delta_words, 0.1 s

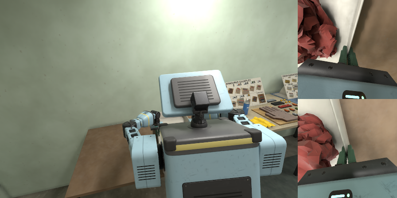R 331 814 1063, -6 100 0, 100 6 4, 6. L 6 814 1051, 6 100 0, -100 6 -4, 6. Base. Camera 906, -4 40 92, 100 9 0

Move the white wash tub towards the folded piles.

R left 1 up 3 near 1 tipleft 2 close 5 L right 1 up 2 near 1 tipright 2 close 6 B501491504
